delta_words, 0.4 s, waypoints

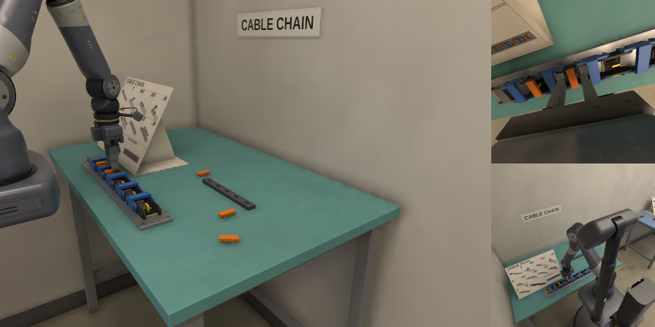R -388 351 987, 0 100 0, 59 0 -80, 31. Base. Camera 414, 0 33 94, 100 -1 0

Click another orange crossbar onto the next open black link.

R right 67 up 33 away 5 ccw 2 B500500500
